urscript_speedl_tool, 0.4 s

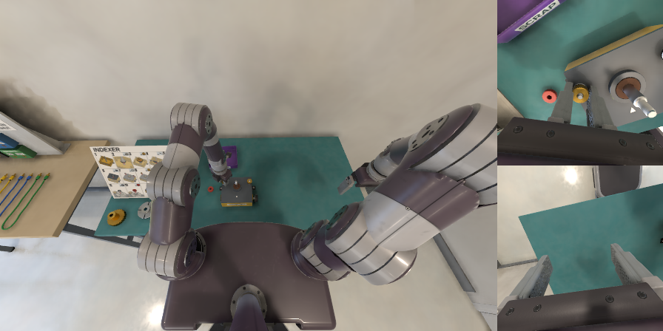R 391 559 255, 0 100 0, -100 0 0, 94. L -132 784 406, 0 100 1, 83 0 -56, 25. Base. Head 0 57. Camera 864, 0 84 54, 100 0 0

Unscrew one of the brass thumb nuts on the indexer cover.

speedl(in_tool([0.000, -0.001, 0.000, 0.00, 0.00, 0.00]), a=5) # right
rq_move(0) # right
speedl(in_tool([0.000, 0.001, 0.000, 0.00, -0.01, -0.02]), a=5) # left
rq_move(147) # left
set_base([0.000, 0.000, 0.000])
set_head([0.00, 0.00])
